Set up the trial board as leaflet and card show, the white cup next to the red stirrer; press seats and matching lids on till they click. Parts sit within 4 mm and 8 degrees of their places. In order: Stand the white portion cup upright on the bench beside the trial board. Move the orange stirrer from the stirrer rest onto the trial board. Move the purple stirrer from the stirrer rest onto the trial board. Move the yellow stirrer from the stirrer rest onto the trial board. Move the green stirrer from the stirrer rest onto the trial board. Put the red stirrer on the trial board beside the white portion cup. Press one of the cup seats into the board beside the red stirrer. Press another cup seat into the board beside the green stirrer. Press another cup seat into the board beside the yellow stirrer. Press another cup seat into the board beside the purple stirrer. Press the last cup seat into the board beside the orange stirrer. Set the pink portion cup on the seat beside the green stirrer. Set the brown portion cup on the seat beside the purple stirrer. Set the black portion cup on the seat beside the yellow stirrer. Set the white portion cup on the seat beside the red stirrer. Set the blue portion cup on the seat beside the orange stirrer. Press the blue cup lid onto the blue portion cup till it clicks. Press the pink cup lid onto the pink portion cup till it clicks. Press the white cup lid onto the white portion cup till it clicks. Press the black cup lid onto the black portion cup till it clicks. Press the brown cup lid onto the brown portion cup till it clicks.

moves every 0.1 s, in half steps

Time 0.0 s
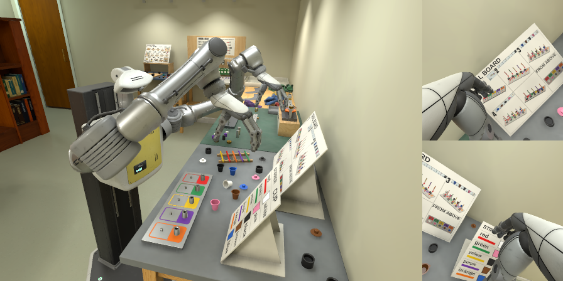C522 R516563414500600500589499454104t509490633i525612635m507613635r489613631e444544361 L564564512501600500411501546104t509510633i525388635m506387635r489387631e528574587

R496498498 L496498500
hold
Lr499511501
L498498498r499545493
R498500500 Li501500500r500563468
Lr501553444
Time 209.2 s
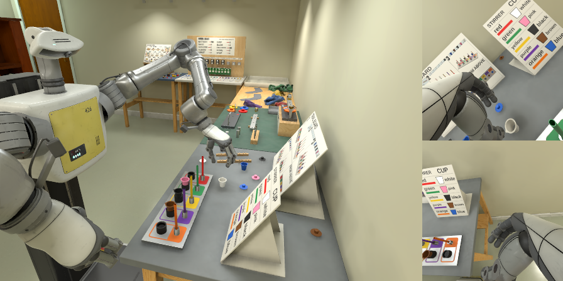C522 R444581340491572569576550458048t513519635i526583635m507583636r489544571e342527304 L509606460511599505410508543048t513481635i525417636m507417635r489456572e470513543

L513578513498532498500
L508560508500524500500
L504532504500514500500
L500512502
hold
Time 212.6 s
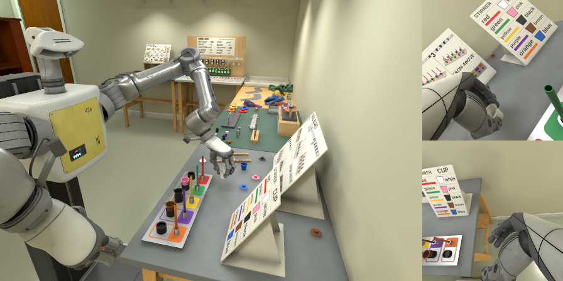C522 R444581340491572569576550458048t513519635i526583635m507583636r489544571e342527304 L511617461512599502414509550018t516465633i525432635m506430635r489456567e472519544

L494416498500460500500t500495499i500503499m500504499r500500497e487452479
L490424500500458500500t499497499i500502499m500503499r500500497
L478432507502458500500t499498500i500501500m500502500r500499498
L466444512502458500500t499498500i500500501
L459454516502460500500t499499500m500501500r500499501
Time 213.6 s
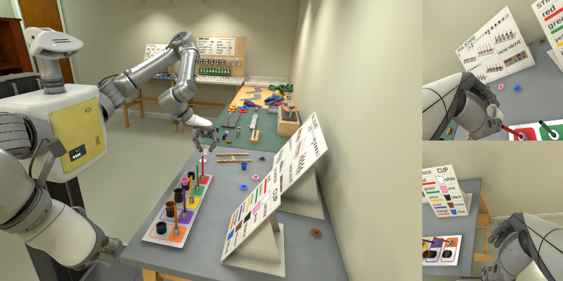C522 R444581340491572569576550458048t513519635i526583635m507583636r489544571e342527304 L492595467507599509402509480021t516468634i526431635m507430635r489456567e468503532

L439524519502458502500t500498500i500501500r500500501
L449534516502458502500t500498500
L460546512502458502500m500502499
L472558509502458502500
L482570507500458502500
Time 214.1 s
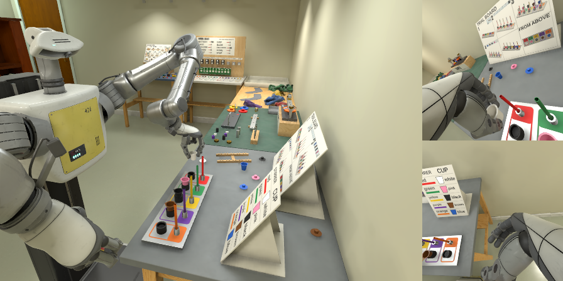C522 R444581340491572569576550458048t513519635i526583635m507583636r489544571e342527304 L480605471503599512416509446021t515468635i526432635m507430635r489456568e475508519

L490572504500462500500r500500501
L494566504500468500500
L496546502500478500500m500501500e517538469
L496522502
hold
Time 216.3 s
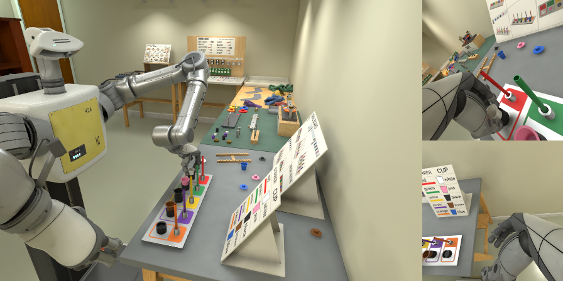C522 R444581340491572569576550458048t513519635i526583635m507583636r489544571e342527304 L478623471497599514431508428023t515469635i526431636m507428636r489456570e482522508

Li500498500m500498500
Lt499505500i500495500m500495500
Lt499507500i500492500m500493500r500500501
Lt499510499i500490500m500491499
Lt499508499i500491500m500493499
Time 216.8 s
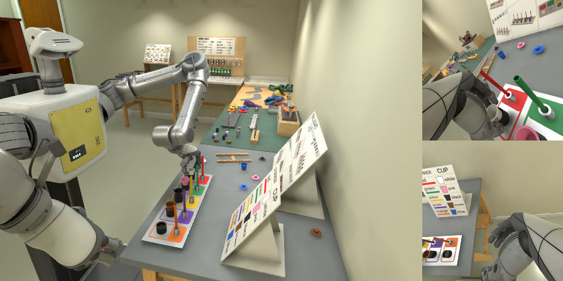C522 R444581340491572569576550458048t513519635i526583635m507583636r489544571e342527304 L478623471497599514431508428039t514476635i526422636m507421636r489456571e482523508

Li500495500
Lm500499500
hold
hold
L502486504500502500500
L504462504500506500500
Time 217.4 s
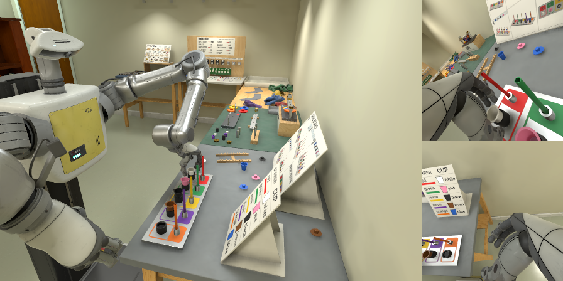C522 R444581340491572569576550458048t513519635i526583635m507583636r489544571e342527304 L479621471497599514430508429048t513481634i526417636m507417635r489456571e481522509

L519446511500514500500
L539448520500526498500
L557462529498536498500
L564476533498540500500
L566488535500542500500
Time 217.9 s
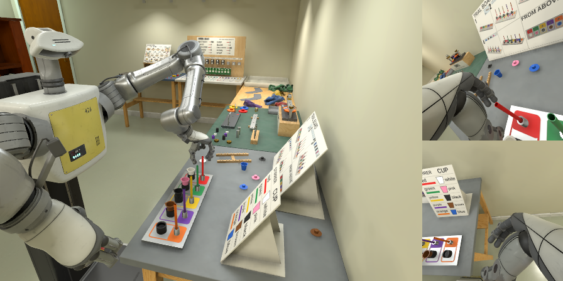C522 R444581340491572569576550458048t513519635i526583635m507583636r489544571e342527304 L491612476501599513414507450048t513481634i526417636m507417635r489456571e476513524

L568494533500542498500
L570496533498540498500e475496571
L570498533498540498500e473496571
L572498533498542498500
L572500533498542498500
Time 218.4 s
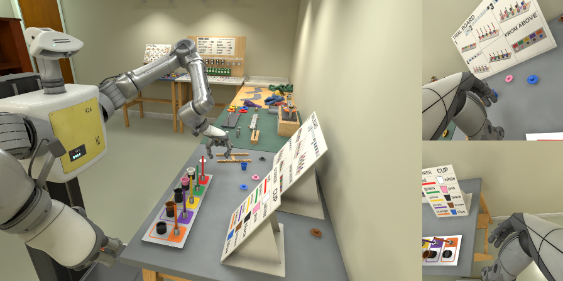C522 R444581340491572569576550458048t513519635i526583635m507583636r489544571e342527304 L510611484505599512402507484048t513481634i526417636m507417635r489456571e469512543

L570502533498540498500
L570504533498540498500
L569508531496542498500
L567514529496542498500
L563522529496540498500
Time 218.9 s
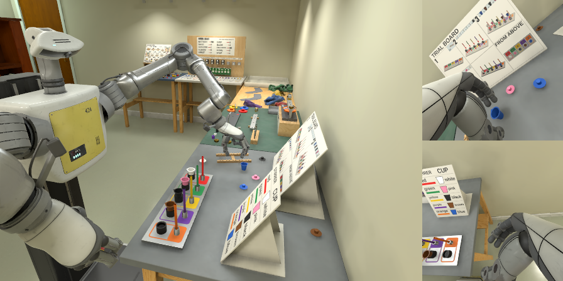C522 R444581340491572569576550458048t513519635i526583635m507583636r489544571e342527304 L526613490509599509402507517048t513481634i526417636m507417635r489456571e464516556

L559530529496540498500e501522516
L551534528498538500500
L541534522498532500500
L527526515496522498500
L512514507
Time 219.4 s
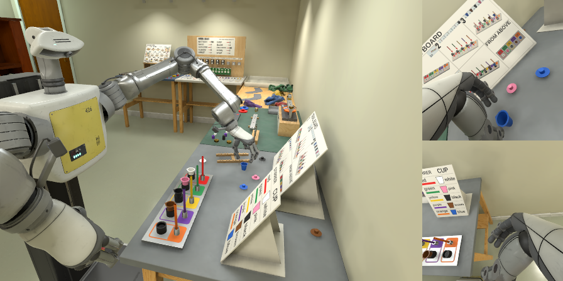C522 R444581340491572569576550458048t513519635i526583635m507583636r489544571e342527304 L539621496511599504411508545048t513481634i526417636m507417635r489456571e465521558

L502504504
hold
hold
L494518498
L490536494500502498500
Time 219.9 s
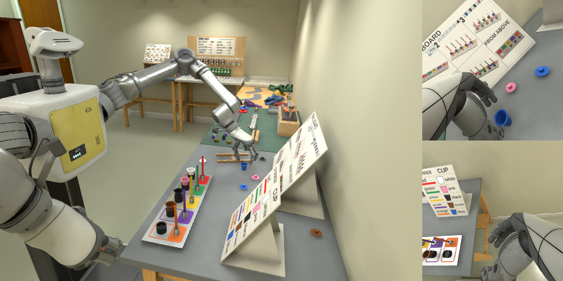C522 R444581340491572569576550458048t513519635i526583635m507583636r489544571e342527304 L538623495511599504411509546048t513481634i526417636m507417635r489456571e465522559

L492540496
L496532498
R498498502 L498518502
hold
hold
L496498500
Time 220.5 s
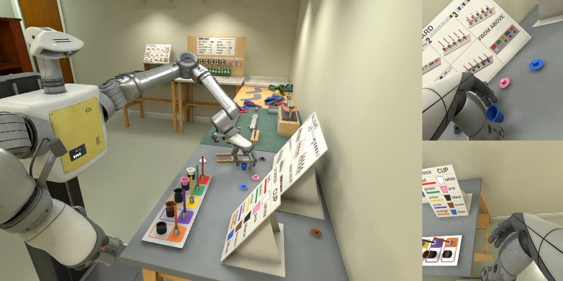C522 R444581340491572569576550458048t513519635i526583635m507583636r489544571e342527304 L538629495512599504412509546048t513481634i526417636m507417635r489456571e467526558

hold
hold
Lt500498500i500502500m500501500
Lt501495500i500506500m500505500
Lt501492500i500509500m500508500
Lt502490500i500510500m500510500
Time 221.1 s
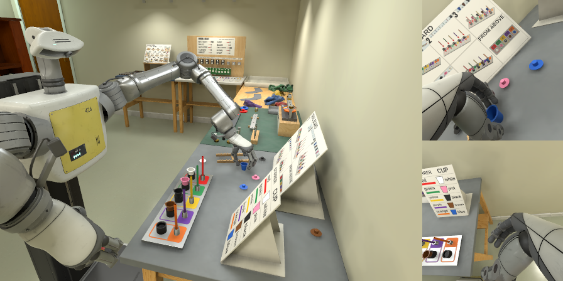C522 R444581340491572569576550458048t513519635i526583635m507583636r489544571e342527304 L538629495512599504412509546038t514477634i526423636m507422635r489456571e467526558

Lt501492500i500506500m500505500
Lt500498500i500504500m500505500
Lt500498500m500503500
Lt500495499i499505499m500503499r500500499
Lt500501500i500501500m500501500r500501500
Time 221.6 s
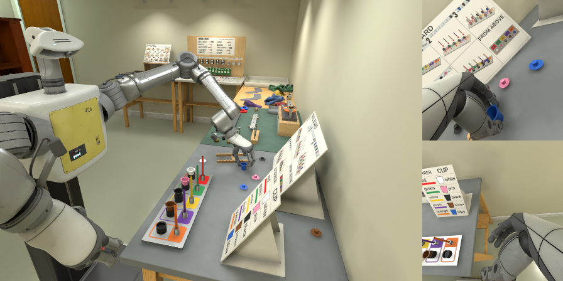C522 R444581340491572569576550458048t513519635i526583635m507583636r489544571e342527304 L538629495512599504412509546023t515469634i526431635m507429635r489456571e467526558

Lt499500500i500501500
Lt500493499i500503499m500504499r500500499
Lt501485496i499507498m499507497r500500497
L498496500500498500500t501486496m499507497r500500497
L492476492500494500500t500490497m500506498r500500497
